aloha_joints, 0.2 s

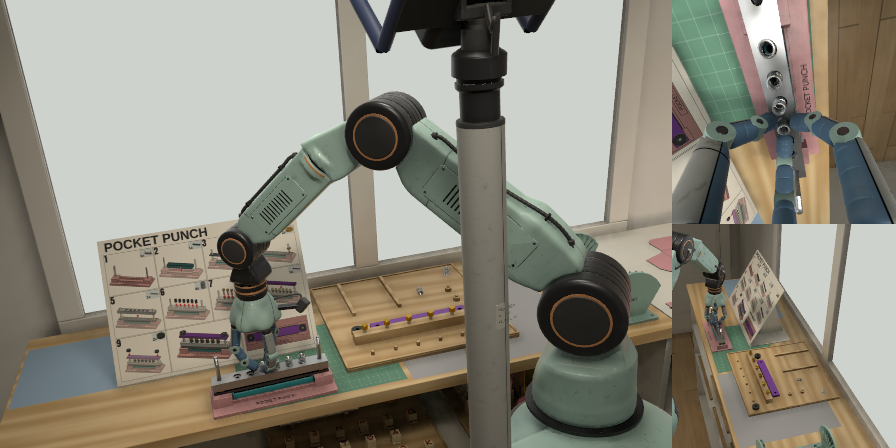R joints -39 42 89 -3 47 -86, 433 357 72, -1 -1 -100, -62 79 0, 16, tips 0 -17 147, 14 8 146, -13 8 146. Torso joints 322. Base. Camera -601 646 787, 84 -38 -38, -44 -90 -7
[-0.687, 0.739, 1.548, -0.059, 0.817, -1.508, 0.12, 0.000, -0.017, 0.147, 0.014, 0.008, 0.146, -0.013, 0.008, 0.146, 0.322, 0.000, 0.000, 0.000]

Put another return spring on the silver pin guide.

[-0.688, 0.738, 1.548, -0.059, 0.818, -1.506, 0.13, 0.000, -0.018, 0.147, 0.015, 0.009, 0.146, -0.015, 0.009, 0.147, 0.322, 0.000, 0.000, 0.000]
